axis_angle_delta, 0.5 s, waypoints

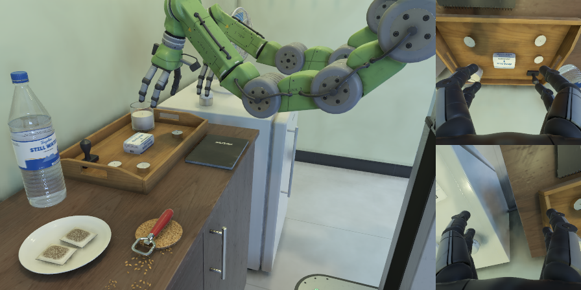R 627 -276 984, 0 0 -100, 29 96 0, 126, tips 18 -74 147, 18 74 147, -18 74 147, -18 -74 147. L 677 77 1052, 34 0 -94, 0 100 0, 104, tips 18 61 146, 18 -60 146, -18 -60 146, -18 60 146. Camera 218 922 1334, 28 -86 -42, -95 -32 1

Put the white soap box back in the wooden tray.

done
